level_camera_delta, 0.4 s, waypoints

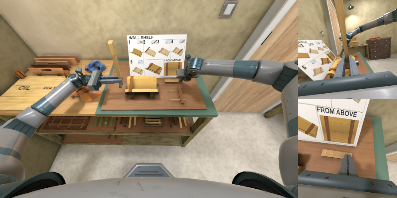R 237 553 610, -1 84 54, 100 0 1, 2. L -172 440 487, 100 0 5, 5 0 -100, 15. Base. Head 0 52. Camera 601, 0 79 61, 100 0 0

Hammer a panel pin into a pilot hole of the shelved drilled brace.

R500490500500500500501 L500499500500500500485 B500500500
